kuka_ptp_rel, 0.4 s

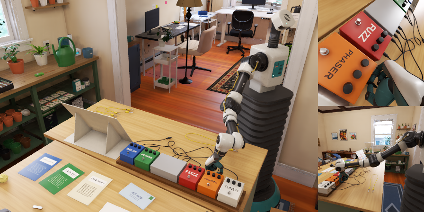R joints 29 46 49 28 -92 117, 378 -656 32, 35 23 -91, -74 -52 -42, 0, tips 18 35 106, 19 55 109, 7 45 63, -10 43 56, -22 41 51. Torso joints 430. Base. Camera 1237 -1397 1051, -80 37 -48, 42 91 0

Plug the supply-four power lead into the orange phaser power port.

PTP_REL {A1 2.63, A2 -0.65, A3 -3.55, A4 -1.78, A5 1.11, A6 -1.55}
GRIP(0.0)
SET_thumb({thumb_x 0.0, thumb_y 1.2, thumb_z -0.2})
